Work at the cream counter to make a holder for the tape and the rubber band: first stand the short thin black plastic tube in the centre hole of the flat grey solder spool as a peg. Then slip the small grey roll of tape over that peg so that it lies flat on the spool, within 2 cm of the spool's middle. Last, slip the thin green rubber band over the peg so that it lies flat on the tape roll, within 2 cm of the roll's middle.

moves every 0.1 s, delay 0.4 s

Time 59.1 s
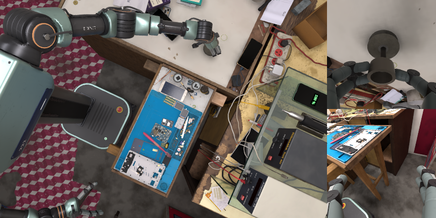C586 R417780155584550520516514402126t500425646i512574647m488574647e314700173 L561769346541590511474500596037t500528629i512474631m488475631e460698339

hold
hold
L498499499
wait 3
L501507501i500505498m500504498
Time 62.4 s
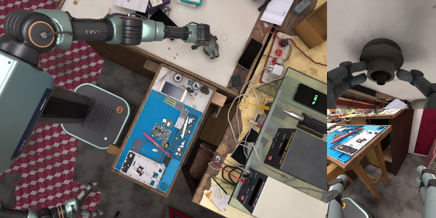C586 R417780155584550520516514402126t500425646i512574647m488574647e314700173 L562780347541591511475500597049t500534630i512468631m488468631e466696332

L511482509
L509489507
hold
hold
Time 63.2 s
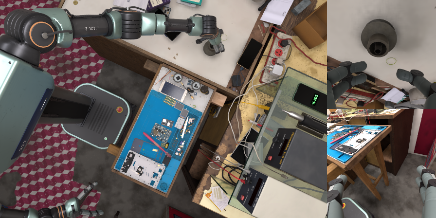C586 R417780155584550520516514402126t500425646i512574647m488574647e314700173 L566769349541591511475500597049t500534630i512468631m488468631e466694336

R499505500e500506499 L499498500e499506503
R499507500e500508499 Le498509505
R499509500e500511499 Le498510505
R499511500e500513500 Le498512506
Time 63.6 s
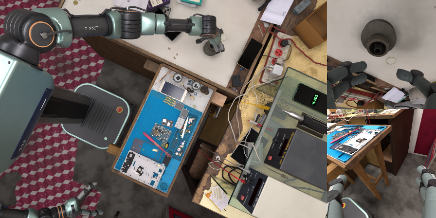C586 R417781155584550520516514402126t500425646i512574647m488574647e314701173 L566769349541591511475500597049t500534630i512468631m488468631e466694336

R500513500e500515500 Le498513506
R500515500e500517500 Le498515507
R499517500e500518500 Le498516508
R499519500e500519500 Le498516508
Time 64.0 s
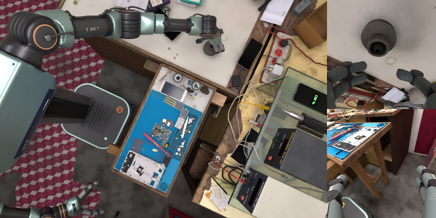C586 R417785155584550520516514402126t500425646i512574647m488574647e314704173 L566769349541591511475500597049t500534630i512468631m488468631e465697338

R499519500e500520500 Le499515507
R499520500e501521500 Le500516507
R499521500e501521501 Le500515507
R499522500e502522501 Le500515506
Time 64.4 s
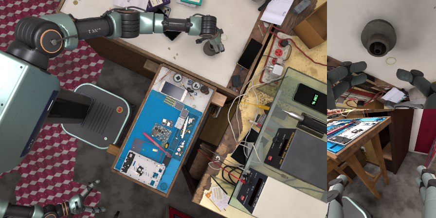C586 R417793155584550520516514402126t500425646i512574647m488574647e314713173 L566769349541591511475500597049t500534630i512468631m488468631e463705342

R499521500e501522501 Le501514506
R499522500e501522501 Le501515506
R499521500e501521501 Le502515506
R499520500e500521500 Le502515505
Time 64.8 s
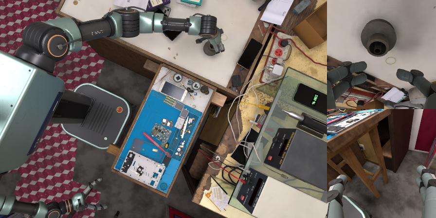C586 R417801155584550520516514402126t500425646i512574647m488574647e315720173 L566769349541591511475500597049t500534630i512468631m488468631e463710345

R499518500e499520499 Le502514505
R499518500e499520499 Le502514504
R499517500e499519499 Le502514505
R499516500e498518498 L499499500e503514504
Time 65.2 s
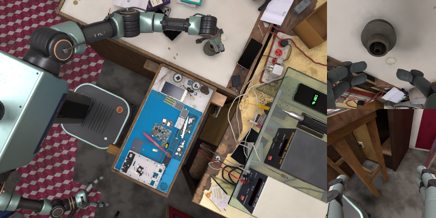C586 R417812155584550520516514402126t500425646i512574647m488574647e315731174 L566769349541591511475500597049t500534630i512468631m488468631e463718349

R499514500e498517498 Le503513503
R500511500e499513499 Le503509502
R500510500e500511500 Le502507501
R500508500e501509501
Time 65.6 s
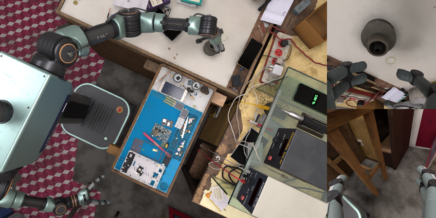C586 R417820155584550520516514402126t500425646i512574647m488574647e314740173 L566769349541591511475500597049t500534630i512468631m488468631e463725351

R499506500e501506500 L499500500
R499503500e500504500
hold
hold
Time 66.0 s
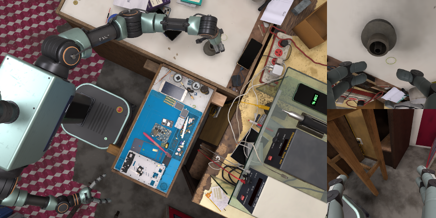C586 R417824155584550520516514402126t500425646i512574647m488574647e314744173 L566769349541591511475500597049t500534630i512468631m488468631e464728352

L504504508t500499500i500501500m500502500
L510509516501499498500t500495500i500505500m500505500
L516513523501498497500
L520514527501498497500i500504500m500504500
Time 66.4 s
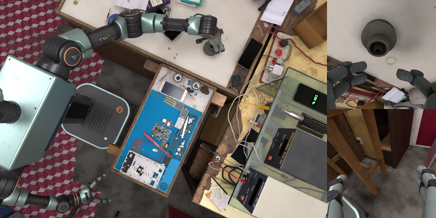C586 R417825155584550520516514402126t500425646i512574647m488574647e314745173 L566769349541591511475500597049t500534630i512468631m488468631e464729352

L521516529501498497500t500497499i500501499m500502499
L520517528501497496500t500495498i500503498m500503498
L515516522501497496500t500499499i500501499m500502499
R499500500 L509512514502498497500t500498499i500503499m500503499
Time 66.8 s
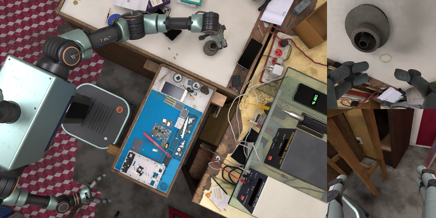C586 R417825155584550520516514402126t500425646i512574647m488574647e314745173 L573774359543589512473500596040t500529630i512472631m488472631e468727348

L504506506t500502501i500499501m500499501
L501501502i500499501
L499499500500500499500
L499498500
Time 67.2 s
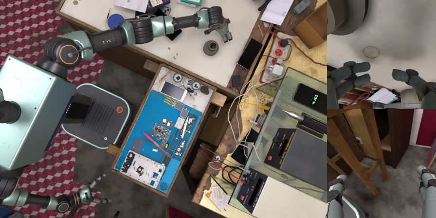C586 R417825155584550520516514402126t500425646i512574647m488574647e314745173 L580781368546587515470500595035t500526628i512474629m488475630e475723342

hold
L499499500
L499505500
L499510500
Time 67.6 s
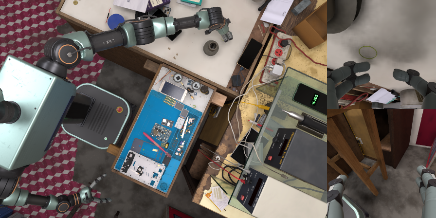C586 R417825155584550520516514402126t500425646i512574647m488574647e314745173 L580782368547587515470500595037t500528629i512474630m488474631e476722341

L499510499
L499508499
L499506500
L499503501
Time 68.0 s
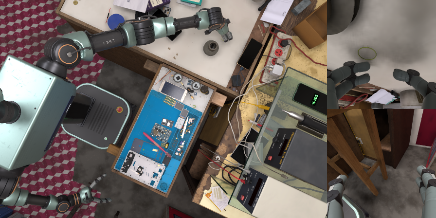C586 R417825155584550520516514402126t500425646i512574647m488574647e314745173 L580784369547587515470500595037t500528629i512474630m488473631e476722341

L494501504
L489501508500499501500i500500501
L482501514499500503500
L476501517499500504500
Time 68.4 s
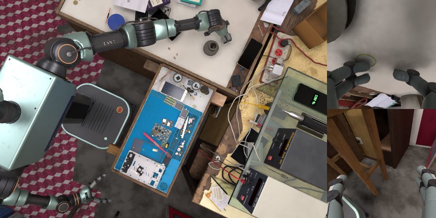C586 R417825155584550520516514402126t500425646i512574647m488574647e314745173 L580787369547587515470500595037t500528629i512474630m488473631e477722339

L472501517499500504500
L470502516499500504500
L469502514499500504500i500500501
L468502511499500504500
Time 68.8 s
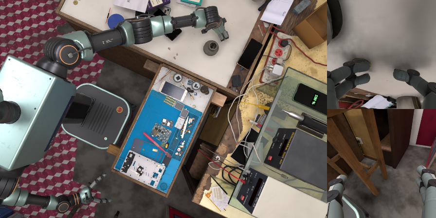C586 R417825155584550520516514402126t500425646i512574647m488574647e314745173 L575787373545588514469500595038t500528629i512473630m488473631e474724343

L468502509499500504500
L468502507499500504500
L467502505498501504500i500500502
L468502504498501504500
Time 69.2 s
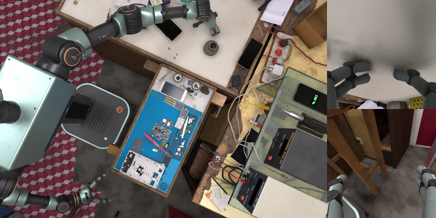C586 R417825155584550520516514402126t500425646i512574647m488574647e314745173 L563787379541590514469500595038t500528629i512473630m488473631e463726355

L474501501499500504500
L481501499499500504500
L489500499
L495497499
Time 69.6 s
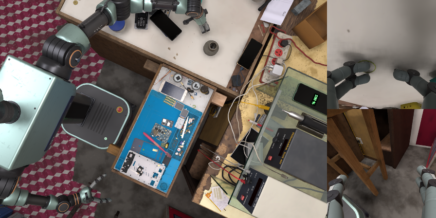C586 R417825155584550520516514402126t500425646i512574647m488574647e314745173 L548787382536593511469500595037t500528629i512474630m488473631e450717371

L498490500
L499485500i500499500
L499488499i500500499
hold
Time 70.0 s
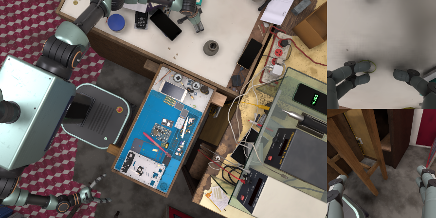C586 R417825155584550520516514402126t500425646i512574647m488574647e314745173 L544787381533594511469500595037t500528629i512474631m488473631e448712375

hold
L499499500
hold
hold
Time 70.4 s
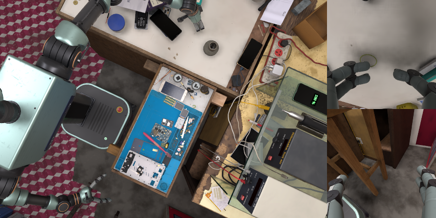C586 R417825155584550520516514402126t500425646i512574647m488574647e314745173 L543783381533594511469500595038t500528629i512473631m488473631e448705377

L500498499499500503500
L501497496498500507500
L503497491497500510500
L504497489496500512500
L504498488496500514500
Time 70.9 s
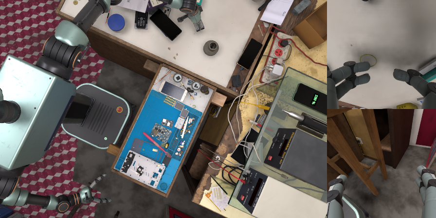C586 R417825155584550520516514402126t500425646i512574647m488574647e314745173 L543783381532594511469500595038t500528629i512474631m488473631e448705377

L503500489496500514500
L503502492497499512500
L501503495498500509500
hold
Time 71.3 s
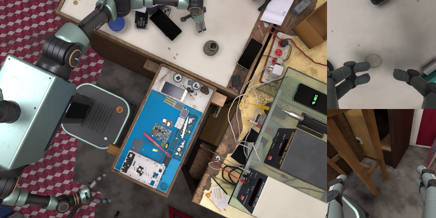C586 R417825155584550520516513402126t500425646i512574647m488574647e314745173 L544782379519598506469500595038t500528629i512474631m488473631e454718368

L499499499500500501500
hold
hold
L499506501
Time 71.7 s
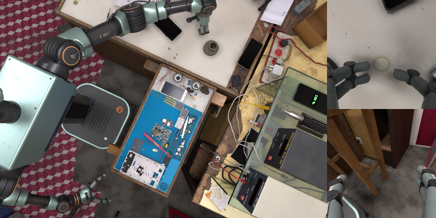C586 R417825155584550520516514402126t500425646i512574647m488574647e314745173 L545784375501600500469500595038t500528629i512474631m488473631e468721354

L499512502
L499512502
L499508501
L499505500
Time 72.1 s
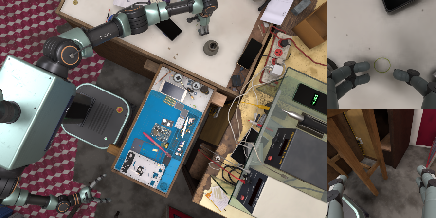C586 R417825155584550520516514402126t500425646i512574647m488574647e314745173 L545784374500600500469500595038t500528629i512474631m488473631e469721353

L499503500
hold
hold
L498501500
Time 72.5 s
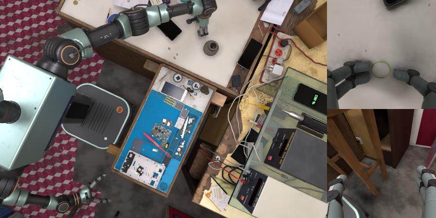C586 R417825155584550520516514402126t500425646i512574647m488574647e314745173 L545789375500600500470500595037t500528629i512474630m488474630e470721351

L497499500t500496501i500504501m500504501
L497501501t500488500i500511500m500512500
L498503501i500512500m500512500
Lt500491500i500505500m500505500
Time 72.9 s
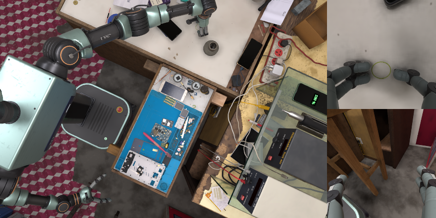C586 R417825155584550520516514402126t500425646i512574647m488574647e314745173 L545789375500600500470500595037t500528629i512474630m488474630e470722351

Lt500504500i500499500m500499500
Lt500503499i500499499m500500499
Li500500499
Lt500499500i500503500m500503500
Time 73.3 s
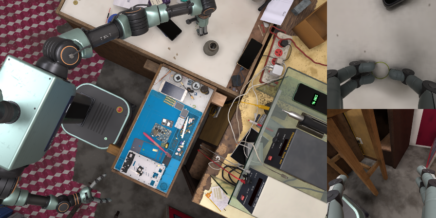C586 R417825155584550520516514402126t500425646i512574647m488574647e314745173 L545789375500600500469500595020t500519630i512483630m488483631e469722351

hold
Lt500498500
hold
hold
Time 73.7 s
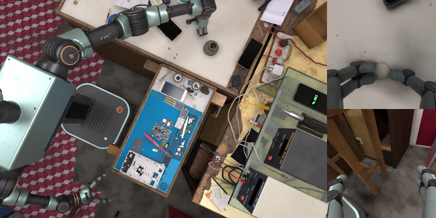C586 R417825155584550520516514402126t500425646i512574647m488574647e314745173 L545789375500600500470500595021t500521628i512483629m488483629e470722351

L499501501
L499498501
L498495500
L498492500t500497499i500503499m500503499
L499490500
L499489500
L499489500t500498500i500501500m500501500
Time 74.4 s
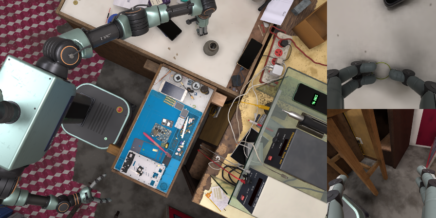C586 R417825155584550520516514402126t500425646i512574647m488574647e314745173 L545789375500600500469500595020t500521629i512484630m488484630e470722351

L499490500i500499501m500499501
L499493500t500499501i500497501m500497501
L499496500
Li500497501
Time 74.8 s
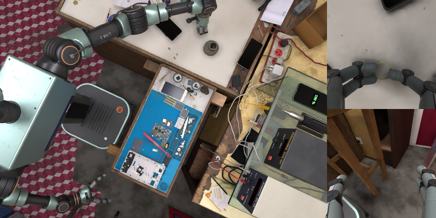C586 R417825155584550520516514402126t500425646i512574647m488574647e314745173 L545785375500600500469500595017t500519629i512486630m488486630e468721353

Lm500498500
hold
hold
hold
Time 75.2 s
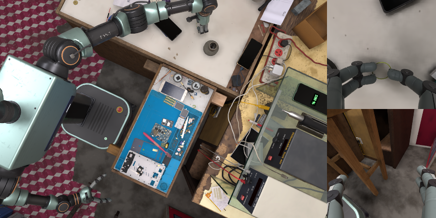C586 R417825155584550520516514402126t500425646i512574647m488574647e314745173 L545783375500600500469500595018t500518630i512484630m488484630e468721354

Li500499500
hold
L500495498500502500500m500500501
L502487493500506500500
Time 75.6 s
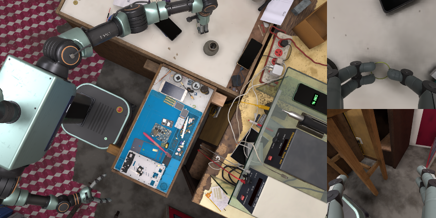C586 R417825155584550520516514402126t500425646i512574647m488574647e314745173 L545783375500600500469500595019t500518630i512482631m488482630e468721354

L507479485500510500500
L513476474500514500500
L517478465500516500500t500501499
L520482460500516500500i500500501
L520487459500516500500
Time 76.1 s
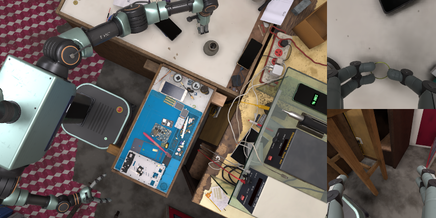C586 R417825155584550520516514402126t500425646i512574647m488574647e314745173 L545781374500600500473500596019t500518630i512482631m488482631e469720354

L518492462500517500500
L514496469500516500500
L509498480500512500500m500500499
L504500491500507500500t500499500i500500499
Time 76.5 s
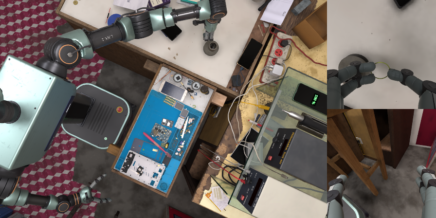C586 R417825155584550520516514402126t500425646i512574647m488574647e314745173 L554772358500600500498500600020t500519629i512482631m488482631e477719342

L501500497500503500500
hold
Lt500499500m500501500
hold
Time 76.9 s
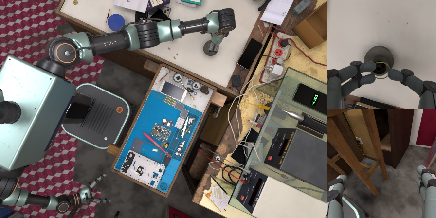C586 R417825155584550520516514402126t500425646i512574647m488574647e314745173 L560770346499600500519500598020t500519629i512483631m488483631e482717334

L499501500500500499500i500501500
L499505500t500499500
L498508500
L498510499500501500500m500501500
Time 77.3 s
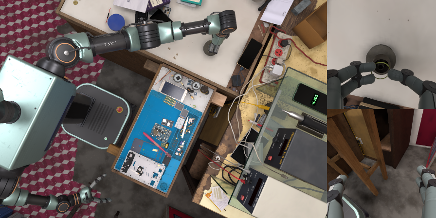C586 R417825155584550520516514402126t500425646i512574647m488574647e314745173 L560771346499600500521500598020t500519629i512482630m488482630e482717334

L499510499i500501500
L499508500
L499504500t500508501i500492500m500492500
Lt500517501i500481502m500481502
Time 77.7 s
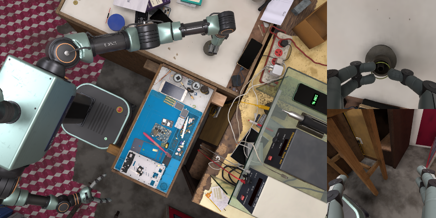C586 R417825155584550520516514402126t500425646i512574647m488574647e314745173 L560773346500600500521500598019t500519630i512483630m488483631e481718334

Lt500521504i500476505m500476505
Lt500512504i500479505m500479505
Lt500504503i500489503m500488503
Li500502501m500501501
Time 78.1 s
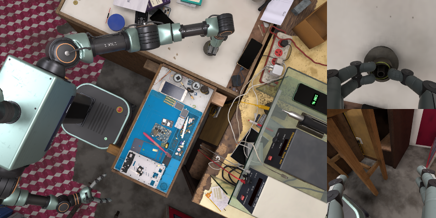C586 R417825155584550520516514402126t500425646i512574647m488574647e314745173 L560777346500600500521500598026t500522630i512479631m488479631e481718333

Li500506500m500507500
Li500506500
hold
hold
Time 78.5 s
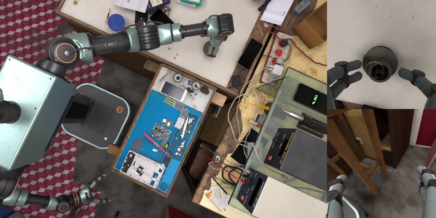C586 R417825155584550520516514402126t500425646i512574647m488574647e314745173 L560777346500600500521500598064t500538634i512457636m488457636e481718333

hold
L499497500
L499494500
L499490500
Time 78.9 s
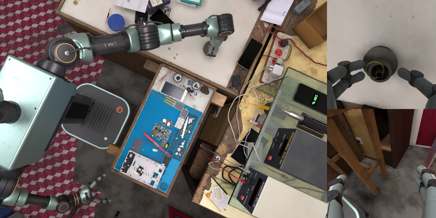C586 R417825155584550520516514402126t500425646i512574647m488574647e314745173 L560777346500600500521500598057t500537635i512463636m488464636e481718333

L499486500
L499481500
L498478500500499499500t500502503i500496506m500496506
L494478500501499496500t500511511i500491510m500491510
L490480499502500492500t500520510i500484509m500484509
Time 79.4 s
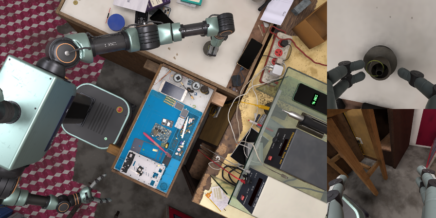C586 R417825155584550520516514402126t500425646i512574647m488574647e314745173 L560774346500600500521500598056t500537635i512463636m488464636e481718334

L487482497502500491500t500519506i500482505m500482505
L485481496502500490500t500514502i500486502m500485502
L481477495502500489500i500492500
L476474494503500488500t500503500
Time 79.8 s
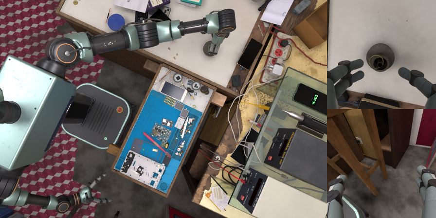C586 R417825155584550520516514402126t500425646i512574647m488574647e314745173 L559766346505600502521498598071t500544642i512456644m488456644e476722341

L476475494503500488500
L479479495502501489500
L486486496500501493500
hold
